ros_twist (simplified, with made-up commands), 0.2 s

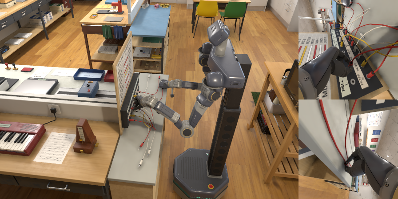R 398 -366 12, 7 -71 -70, 99 -3 13, 0, tips 12 37 123, 16 59 125, 6 44 63, -10 42 56, -22 41 51. L 569 141 172, 70 -1 -71, 2 100 0, 0, tips 16 -37 123, 17 -58 125, 6 -44 67, -10 -40 59, -21 -40 54. Base. Camera 316 1390 1222, 9 -79 -61, -99 -11 -1

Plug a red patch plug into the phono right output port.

right_twist: {linear: {x: -0.002, y: 0.000, z: 0.001}, angular: {x: 0.00, y: 0.00, z: 0.00}}
right_gripper: {position: 0.000}
right_thumb: {thumb_x: 0.000, thumb_y: 0.000, thumb_z: 0.000}
right_index: {index_x: 0.000, index_y: 0.000, index_z: 0.000}
right_middle: {middle_x: 0.000, middle_y: 0.000, middle_z: 0.000}
right_ring: {ring_x: 0.000, ring_y: 0.000, ring_z: 0.000}
right_little: {little_x: 0.000, little_y: 0.000, little_z: 0.000}
left_twist: {linear: {x: 0.029, y: 0.000, z: 0.004}, angular: {x: 0.00, y: 0.00, z: 0.00}}
left_gripper: {position: 0.000}
left_thumb: {thumb_x: 0.000, thumb_y: 0.000, thumb_z: 0.000}
left_index: {index_x: 0.000, index_y: 0.000, index_z: 0.000}
left_middle: {middle_x: 0.000, middle_y: 0.000, middle_z: -0.007}
left_ring: {ring_x: 0.000, ring_y: -0.003, ring_z: -0.007}
left_little: {little_x: -0.001, little_y: -0.006, little_z: -0.005}
cmd_vel: {linear: {x: 0.000, y: 0.000}, angular: {z: 0.00}}
